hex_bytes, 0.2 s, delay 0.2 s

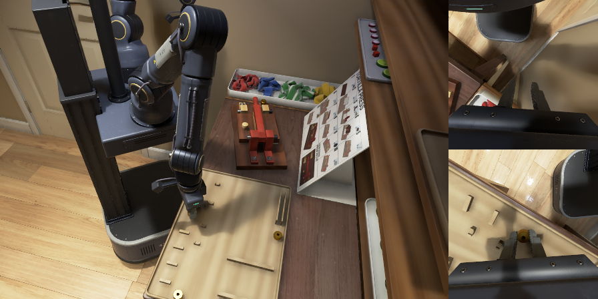R -73 812 561, 0 100 -1, -38 0 93, 24. L -124 663 1303, 0 100 0, -40 0 92, 30. Base. Camera 1601, 2 70 71, 100 -3 0

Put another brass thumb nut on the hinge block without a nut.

7368E76628047FC62BFFF800806801800800800BA2800800800
